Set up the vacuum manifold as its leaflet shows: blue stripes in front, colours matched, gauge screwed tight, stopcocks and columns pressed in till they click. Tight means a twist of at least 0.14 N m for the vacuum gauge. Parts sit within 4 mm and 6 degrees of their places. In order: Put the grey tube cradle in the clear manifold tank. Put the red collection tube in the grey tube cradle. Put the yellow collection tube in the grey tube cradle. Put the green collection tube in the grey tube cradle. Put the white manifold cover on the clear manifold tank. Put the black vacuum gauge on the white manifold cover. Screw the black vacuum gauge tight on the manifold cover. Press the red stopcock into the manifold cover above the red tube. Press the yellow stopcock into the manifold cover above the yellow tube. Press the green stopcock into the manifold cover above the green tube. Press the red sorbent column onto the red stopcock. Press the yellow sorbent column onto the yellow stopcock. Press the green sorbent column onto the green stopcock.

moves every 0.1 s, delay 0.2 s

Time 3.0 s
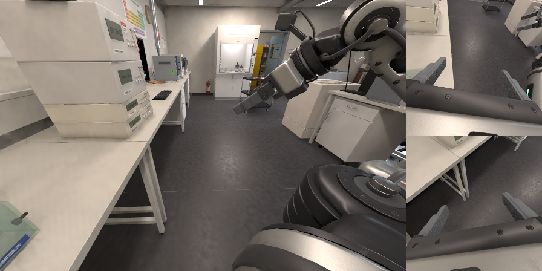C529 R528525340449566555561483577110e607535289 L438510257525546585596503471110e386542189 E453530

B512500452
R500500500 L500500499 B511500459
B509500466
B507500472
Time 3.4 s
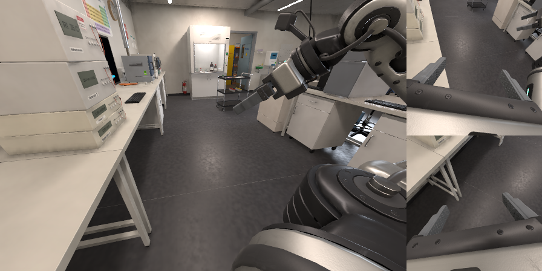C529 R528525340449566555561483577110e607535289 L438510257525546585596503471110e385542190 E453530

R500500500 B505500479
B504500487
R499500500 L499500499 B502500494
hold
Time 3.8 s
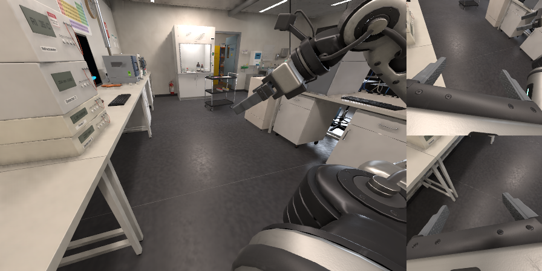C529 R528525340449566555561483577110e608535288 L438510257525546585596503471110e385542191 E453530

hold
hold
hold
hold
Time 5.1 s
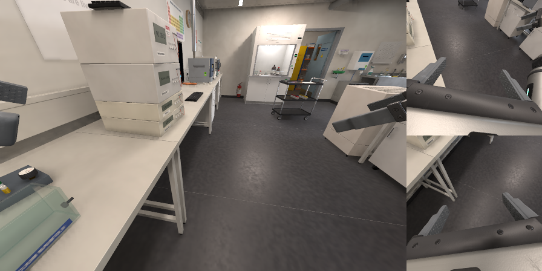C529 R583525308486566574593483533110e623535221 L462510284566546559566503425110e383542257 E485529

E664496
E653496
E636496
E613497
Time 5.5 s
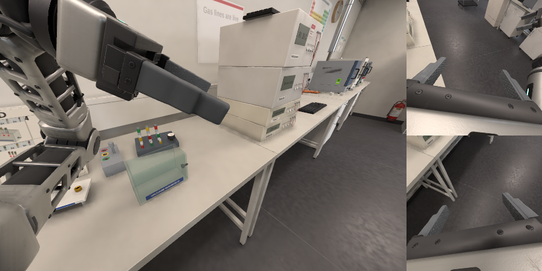C528 R615526233538566565592483464110e588535141 L509510294589546501500503400110e431542326 E526528

E585498
E553499
hold
hold
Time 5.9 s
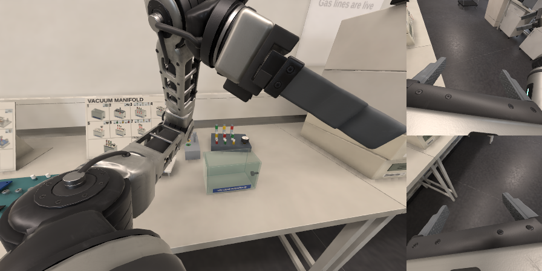C527 R604526179564566540565483426110e539535109 L538511282579546460454503411110e484543346 E554527

hold
hold
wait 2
L501503509500499501460
L503507520501498502460
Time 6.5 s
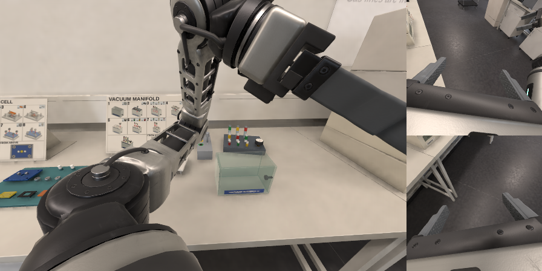C527 R601526173566566537560483422110e532535107 L541511280577546456449503414110e491543347 E557527

L506512534501496503460
L508516544501495504465
L508518550502495504500
L508519552502495504500
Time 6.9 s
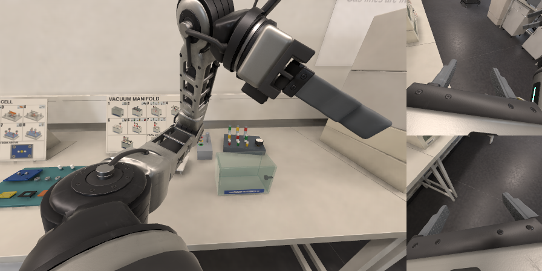C527 R601526173566566537560483422110e532535107 L543513288577549458451502413070e487547348 E557527

L507519553502494504500
L506519554502494505500
L504519553502494505500e484510498
L501519553502494504500e485507498
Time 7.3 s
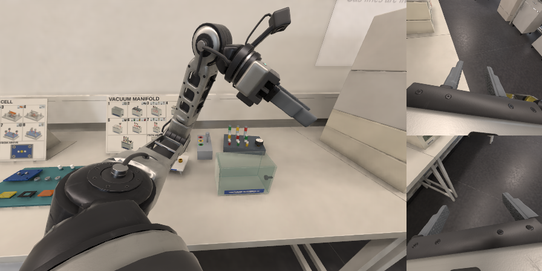C527 R601526173566566537560483422110e532535107 L546521310577554465458502409045e476555348 E557527

L499519553502494504500e485505498
L497519554502494504500e487501499
L495519553502494505500e488501499
L493519553501494505500
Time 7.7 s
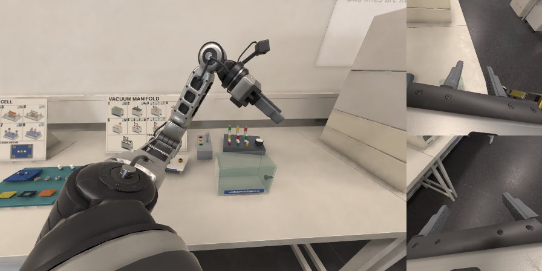C527 R601526173566566537560483422110e532535107 L547530333575560473465501406045e469559347 E557527

L492518553501494505500
L491519553501494505500
L490518552501494505500
L488518552501494505500
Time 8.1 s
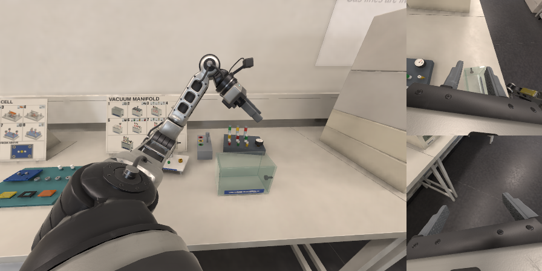C527 R601526173566566537560483422110e532535107 L544538356573565480473500404045e464558347 E557527

L486518551502494505500
L484519550502494505500
L480520549501493505500
L476520547501492506500
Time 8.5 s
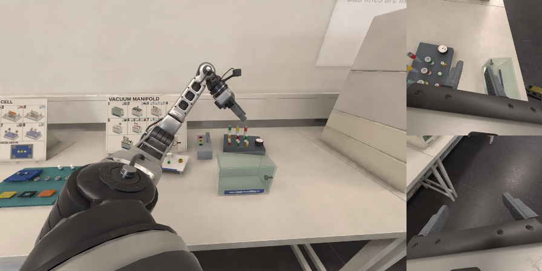C527 R601526173566566537560483422110e531535107 L539546379569571486481500402045e463555348 E557527

L469520542501493506500e500493501
L463520535501494505500
L456519523501494505500
L451517511501493505500
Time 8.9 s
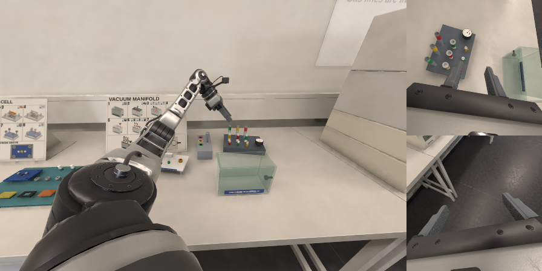C527 R601526173566566537560483422110e531535107 L529555399564576493490500400045e464551348 E557527

L452515503500494504500
L456513499500495504500e463500489
L468513498500496504500e474503490
L482514498e485505493
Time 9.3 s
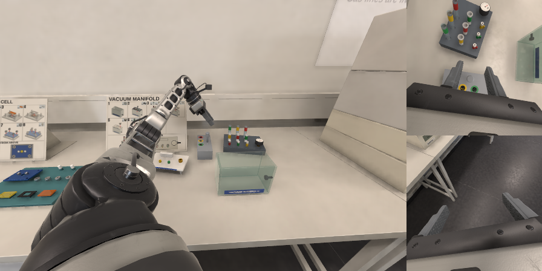C527 R601526173566566537560483422110e532535107 L509563405559581499499500400045e451550346 E557527

L493511499e493504496
L497506500
L499501500500500501500
L500500500
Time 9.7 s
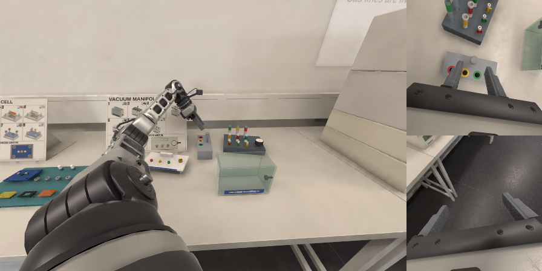C527 R601526173566566537560483422110e532535107 L499568405557582502503500400045e443552343 E557527

hold
hold
hold
L506508501
L511516501
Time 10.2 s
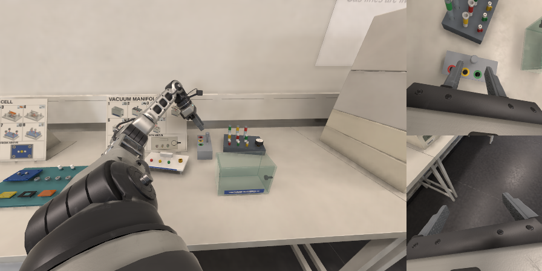C527 R601526173566566537560483422110e532535107 L499568405556583502503500400045e443552343 E557527

L513520501
L513519501
L512517501
L510514500
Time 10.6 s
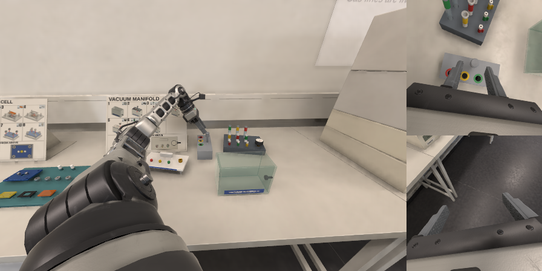C527 R601526173566566537560483422110e532535107 L503574405556583502503500400045e444554343 E557527

L506508500
hold
hold
L500500500500500500460
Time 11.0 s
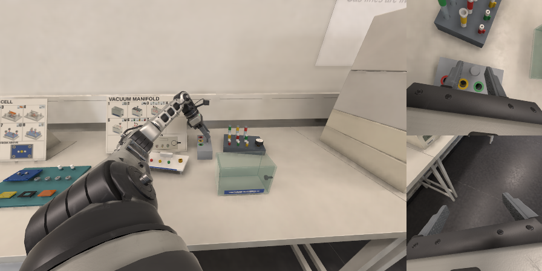C527 R601526173566566537560483422110e532535107 L507580405556583502503500400045e446557343 E557527

L500500500500500500460
L500500500500500500460
hold
hold
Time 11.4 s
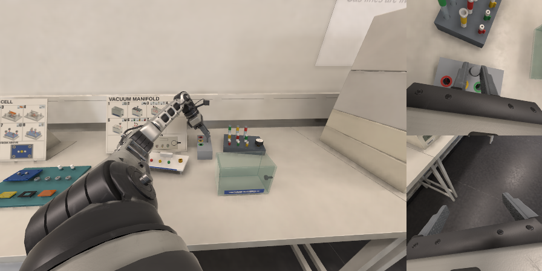C527 R601526173566566537560483422110e532535107 L507580405556583502503500400019e446557343 E557527

hold
L500489500
L502478498
L508469490500499500500
L515465481
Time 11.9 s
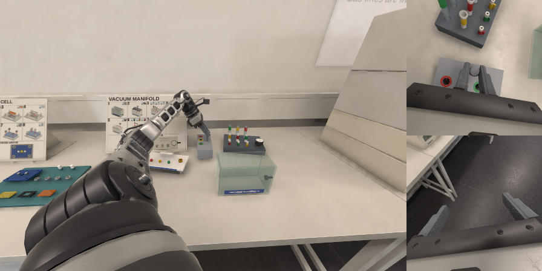C527 R601526173566566537560483422110e532535107 L507577405556583502503500400019e446556343 E557527

L520463475500499500500
L524463472e507496503
L525463470500499499500e512497505
L525464468e513496505
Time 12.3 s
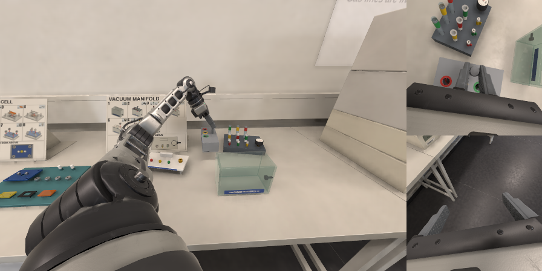C527 R601526173566566536560483422110e532535107 L514562397555583503505500400019e447552344 E557527

L526467466500499500500e510489505
L526470463500499500500e509486505
L525474461e509490504
L525479458500499499500e511492504
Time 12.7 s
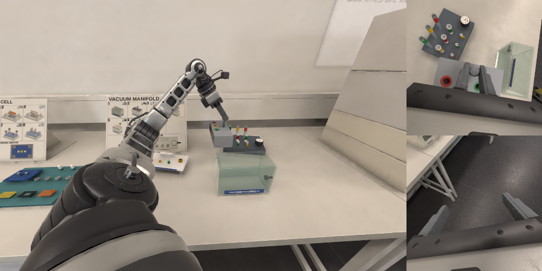C527 R601526173566566536560483422110e532535107 L525548382555583504506500400019e451550346 E557527

L526484456e513492504
L525488454499499500500e517495504
L524492453499499500500e514496503
L523496452e516496503
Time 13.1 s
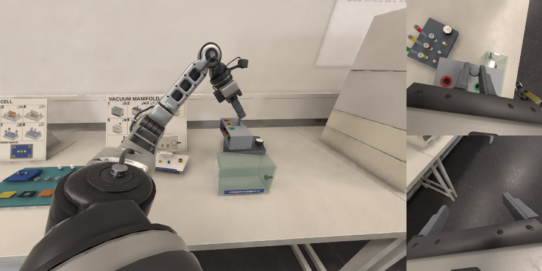C527 R601526173566566536560483422110e532535107 L536539364556583505508500400019e456546348 E557527

L523498452500499499500e522497503
L523499452500499500500e526494503
L522499451500499500500e528490502
L521499451e528487501
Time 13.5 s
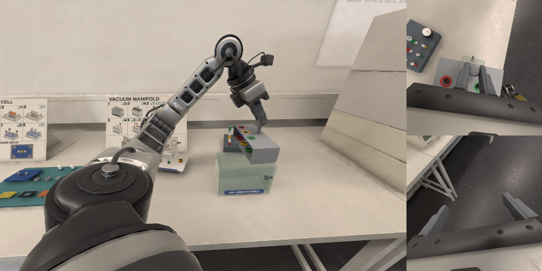C527 R601526173566566536560482422110e531535107 L546538343556583506510500401019e464544349 E557527

L521500451499499500500e531487500
Re499500500 L522500451499499500500e534484498
L522500451500499500500e537482495
L521499451e537478492
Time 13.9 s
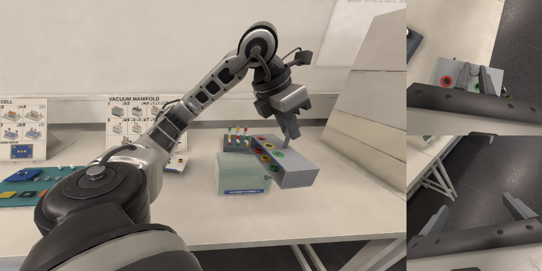C527 R601526173566566536560483422110e532535107 L555538322555583506512500401019e477539350 E557527

L520499450500499500500e540480489
L520499450e540479486
L520500451500499500500e539475481
L520500452e539479478
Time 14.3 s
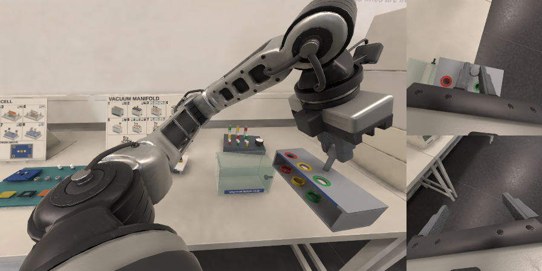C527 R601526173566566536560483422110e532535107 L564538300555583508513500401019e494530346 E557527

L518500455500499500500e538483475
L516500460
L511499471
L507499483499500499500e510491489
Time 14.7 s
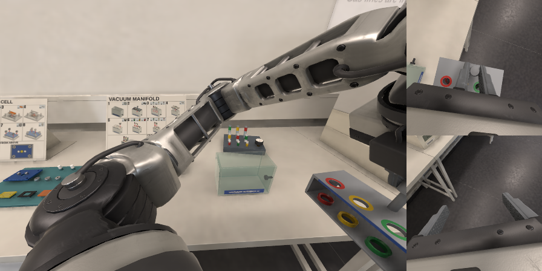C527 R601526173566566536560483422110e532535107 L572538281555583509515501401019e511521337 E557527

L503500493e502494496
Le500498499
hold
hold
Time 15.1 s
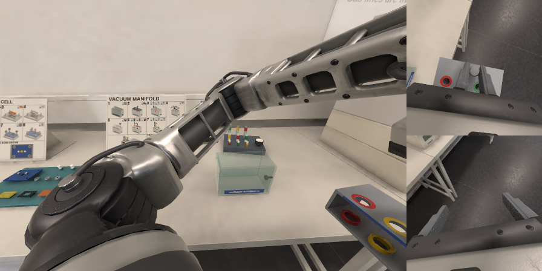C527 R601526173566566537560483422110e532535107 L575538274556583508516500401019e517517331 E557527

B503500498
B511500492
B523500482
L502500501 B536499473
B547498465
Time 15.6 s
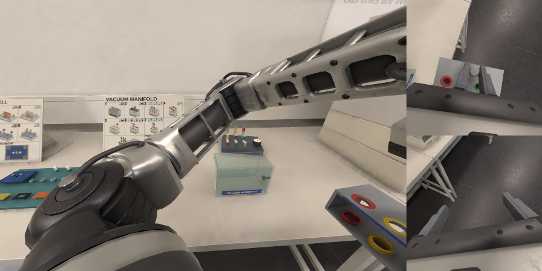C527 R601526173566565537560483422110e532535107 L575538274556583508515500401019e516518331 E557527

R501501500 L502500500 B555498459
B560498454
B563497452
B565497451
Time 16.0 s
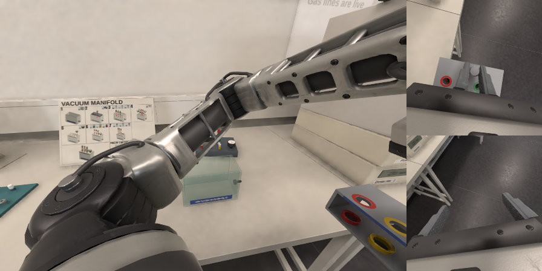C527 R601526172566566537560483422110e531536106 L575538274556583508515500401019e512518330 E557527

R501500499 B563497452
B559497455
B552498460
B543499466
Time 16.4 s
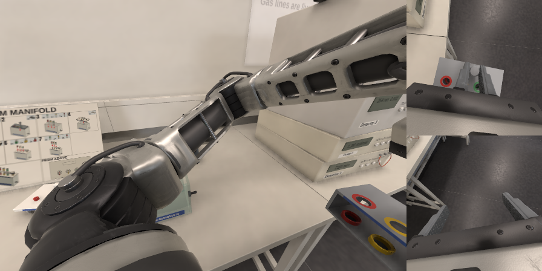C527 R601526172566566537560483422110e530535106 L575538274555583508515499401019e512518329 E557527

B533499474
B522499484
R499500500 L498499499 B509500493
B501500501
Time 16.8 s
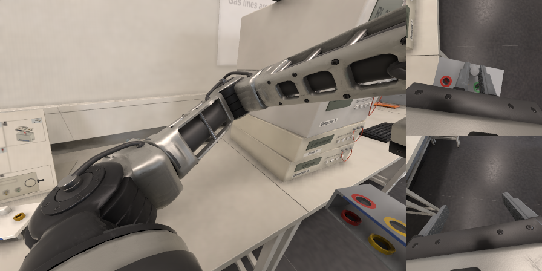C527 R601526172566566537561483422110e531535107 L575538274555583508515500401019e515518330 E557527

B499500508
B500500515
B500500520
L500499501 B500500526
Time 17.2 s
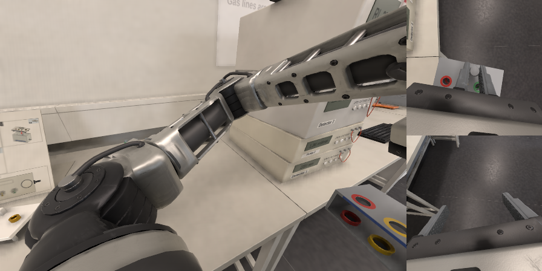C527 R601526173566566537560483422110e531535107 L575538274556583508515500401019e518518331 E557527

B501500532
B501500537
R501500501 L500500501 B500500542
B500500548
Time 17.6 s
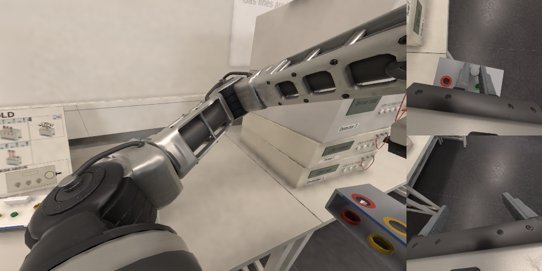C527 R601526173566566537560483422110e530535107 L575538274556583508515500401019e518518331 E557527

B500500553
B500500558
R500500501 B500500562
B500500566
